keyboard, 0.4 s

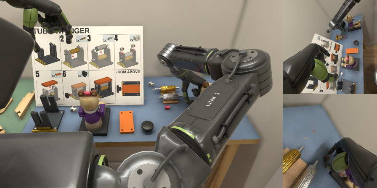R 204 523 624, 6 98 -20, 97 -1 26, 14, tips 15 26 125, 15 67 126, 6 43 74, -10 40 66, -21 39 60. L -224 226 492, 0 100 0, -80 0 -60, 43, tips 15 -7 124, 15 -86 125, 6 -43 74, -10 -41 65, -21 -39 60. Camera 546, 0 62 78, 100 0 0

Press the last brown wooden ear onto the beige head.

R> a1 f4 x1
